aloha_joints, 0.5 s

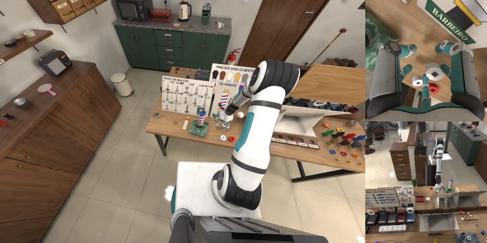R joints 15 44 109 15 26 91, 552 -102 55, 6 10 -99, -48 -87 -11, 73, tips 0 -44 147, 42 -13 147, 27 35 147, -28 36 147, -41 -13 147. Torso joints 755. Base. Camera 13 188 888, 54 2 -84, 3 -100 0
[0.261, 0.769, 1.900, 0.258, 0.456, 1.583, 0.46, 0.000, -0.044, 0.147, 0.042, -0.013, 0.147, 0.027, 0.035, 0.147, -0.028, 0.036, 0.147, -0.041, -0.013, 0.147, 0.755, 0.000, 0.000, 0.000]

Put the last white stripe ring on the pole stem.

[0.146, 0.517, 1.962, 0.031, 0.637, 1.902, 0.37, 0.000, -0.044, 0.147, 0.042, -0.013, 0.147, 0.019, 0.033, 0.146, -0.018, 0.034, 0.145, -0.042, -0.013, 0.147, 0.755, 0.000, 0.000, 0.000]
